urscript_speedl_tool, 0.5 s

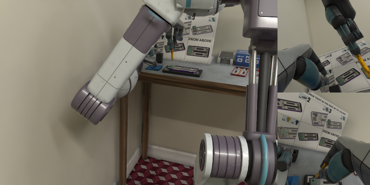R 182 311 1443, 2 99 12, 69 -10 72, 0, tips 22 46 153, 25 67 155, 9 56 78. L 97 347 1526, 44 36 82, 4 91 -42, 0, tips 22 -45 154, 25 -71 155, 9 -55 93. Base. Camera 1254, 1 37 93, 100 -3 0

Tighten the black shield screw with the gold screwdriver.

speedl(in_tool([-0.004, 0.001, -0.001, 0.12, 0.19, -1.43]), a=5) # right
rq_move(254) # right
set_thumb([0.000, 0.000, 0.000]) # right
set_index([0.000, 0.000, 0.000]) # right
set_middle([0.000, 0.000, 0.000]) # right
speedl(in_tool([0.000, 0.000, 0.000, 0.00, 0.00, 0.00]), a=5) # left
rq_move(254) # left
set_thumb([0.000, 0.000, 0.000]) # left
set_index([0.000, 0.000, 0.000]) # left
set_middle([0.000, 0.000, 0.000]) # left
set_base([0.000, 0.000, 0.000])
